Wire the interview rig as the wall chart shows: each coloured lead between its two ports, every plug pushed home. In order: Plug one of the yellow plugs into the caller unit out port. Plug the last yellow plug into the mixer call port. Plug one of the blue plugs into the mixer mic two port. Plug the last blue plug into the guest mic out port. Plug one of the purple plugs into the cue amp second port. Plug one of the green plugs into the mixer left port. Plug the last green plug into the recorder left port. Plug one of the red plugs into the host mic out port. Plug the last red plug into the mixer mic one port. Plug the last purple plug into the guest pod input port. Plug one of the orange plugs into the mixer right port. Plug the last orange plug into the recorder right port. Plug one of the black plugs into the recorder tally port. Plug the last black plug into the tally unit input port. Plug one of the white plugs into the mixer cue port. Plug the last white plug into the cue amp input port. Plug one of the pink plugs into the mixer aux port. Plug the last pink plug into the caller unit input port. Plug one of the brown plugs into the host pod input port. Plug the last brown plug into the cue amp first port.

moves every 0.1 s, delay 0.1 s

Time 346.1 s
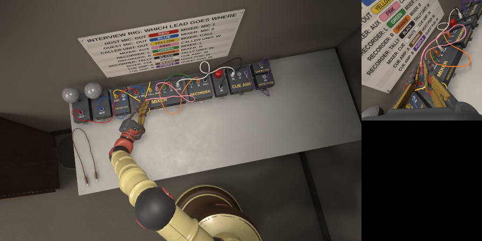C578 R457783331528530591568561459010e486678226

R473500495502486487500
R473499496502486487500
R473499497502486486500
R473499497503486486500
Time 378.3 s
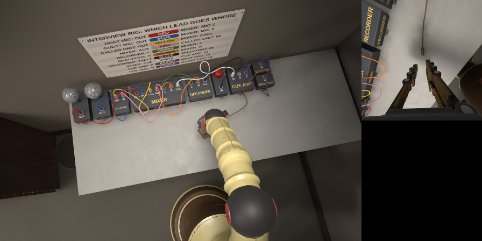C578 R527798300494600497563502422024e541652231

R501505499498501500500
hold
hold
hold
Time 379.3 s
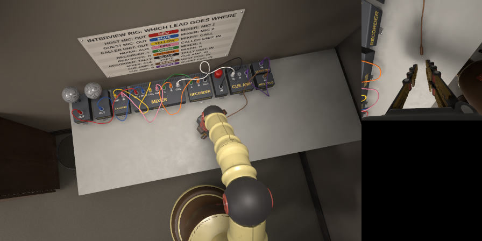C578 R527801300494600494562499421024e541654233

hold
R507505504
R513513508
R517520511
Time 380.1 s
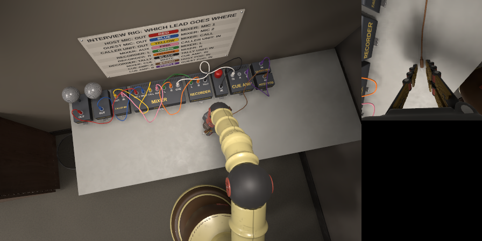C578 R535811306494600494563499422024e544661242

R503513500
R502508500
R501505500
hold
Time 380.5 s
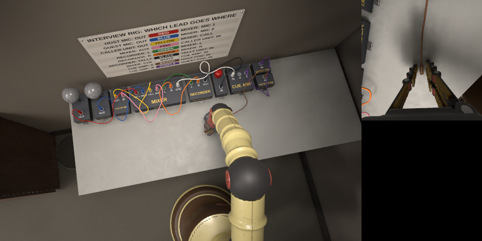C578 R536818307494600494563499422024e545665246

hold
R501501500500500500476
hold
hold
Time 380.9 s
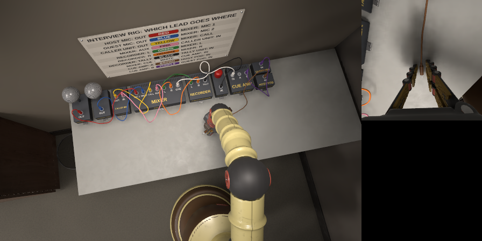C578 R536818307494600494563499422024e545665246

R501501499501500501500
hold
hold
hold
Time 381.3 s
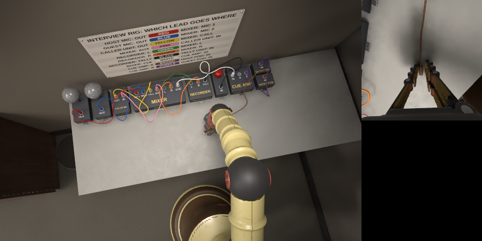C578 R537818307494600494562499422015e545665246

hold
hold
hold
hold
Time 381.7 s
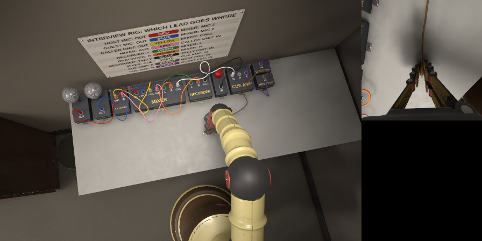C578 R537818307494600494562499422010e545665246

hold
R500487499503498500500
R500475499506497500500
R501467499510494499500
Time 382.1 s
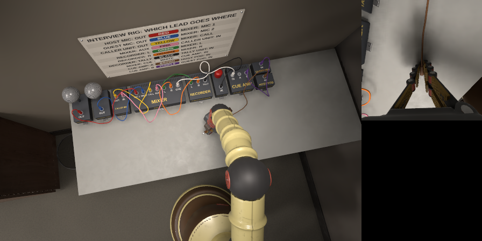C578 R536817307494600496563500423010e545664245

R502468500513490497500
R503469503514488496500
R505469506515489496500
R509470511517492497500
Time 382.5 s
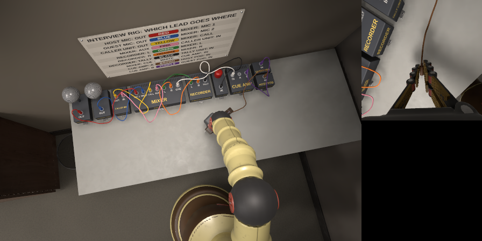C578 R537804308497599513573511433010e545653232

R514472515518494498500
R518477518518496498500
R521482519518498497500
R518488517516499497500
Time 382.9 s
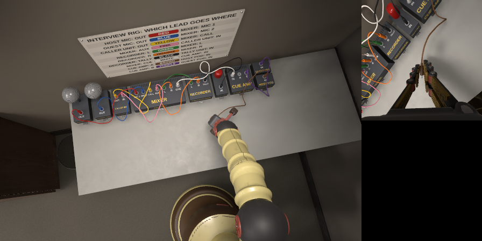C578 R542792314498593538580525445010e547647221

R515492514513500498500
R514495513512500499500
R517495515513499498500
R525495522516499495500
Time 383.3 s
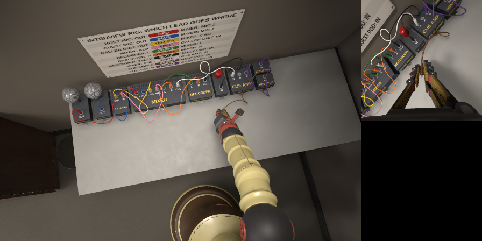C578 R548789322499583556581533452010e549648219

R531494529517499493500
R534494532517498492500
R533493531517496491500
R530494527516493489500
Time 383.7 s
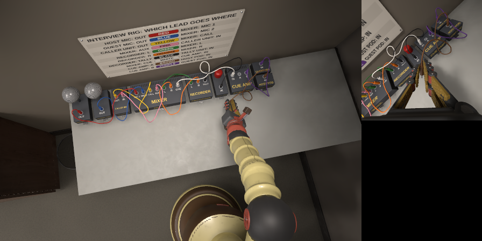C578 R561787336504565576586536465010e555655226

R527494525514492488500
R524496524513491489500
R523497524513490489500
R522497525513489489500
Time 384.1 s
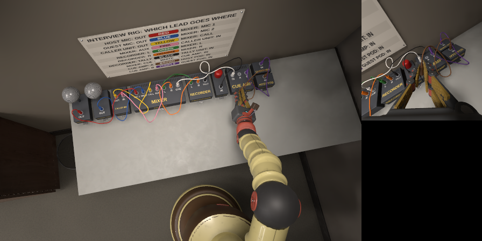C578 R572785347502547588595527483010e562664234

R520497526513489490500
R516500527514489490500
R510503528514490491500
R504507529514490492500
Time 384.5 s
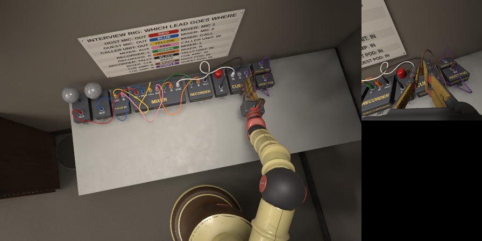C578 R579785358494532595599515501010e569672241

R499510528514490493500
R496513524514492494500
R496516519512494496500
R497521514507497498500
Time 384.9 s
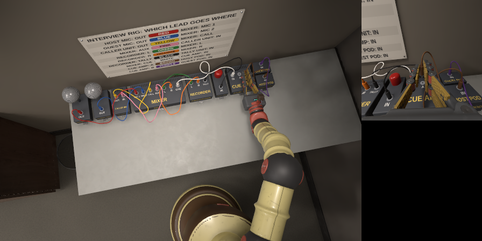C578 R579789370483513598599503516010e575689252

R498521509503499499500
R498516504
R499510501
Re494522485
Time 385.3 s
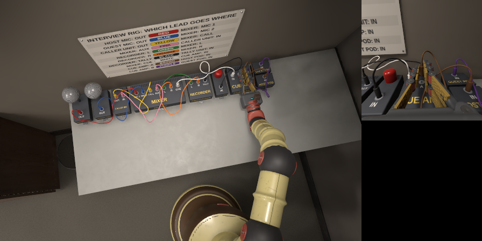C578 R578797375481507598598500520010e577701258

Re493519484
Re493518483
Re494518483
hold
R499499499
hold
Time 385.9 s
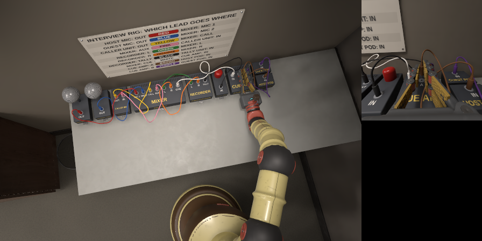C578 R578799375481507598598500519010e576702258

R499498499
Re494518482
Re493518483
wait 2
R500500499
R500503499
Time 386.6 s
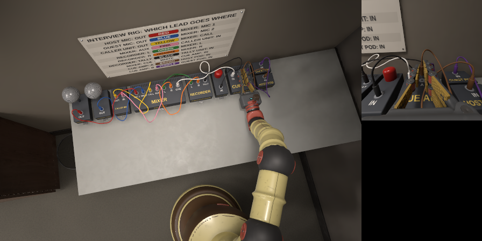C578 R577799375481507598598500519010e576702258

R500504499
R500503499
R500502498
R500503498
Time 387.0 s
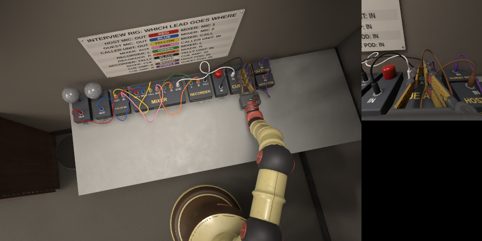C578 R577801375481507598598500519010e577704259

R500504498
R500506497499500500500
R499506497
R499506496498500500500
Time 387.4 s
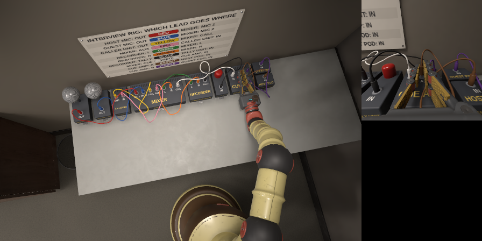C578 R577802375481506598598500519010e577705259

R499506496
R499509496
R499510496
R499511496
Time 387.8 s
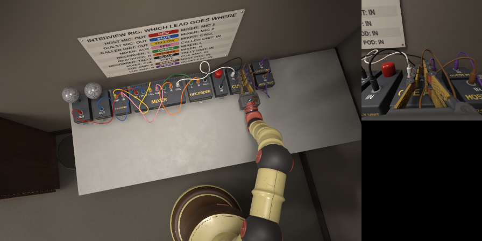C578 R577803375481506598598500519010e577707260

R499510496
hold
hold
R499502497
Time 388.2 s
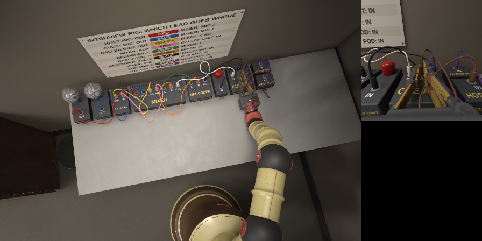C578 R577804375481506598598500519010e577708260

R499497497
R499496497
hold
hold
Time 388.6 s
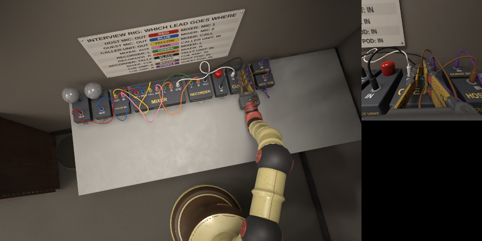C578 R577804375481508598598500519010e577706259

R500497498500500500500
hold
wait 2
R500497498500500500514
R500497498500500500511
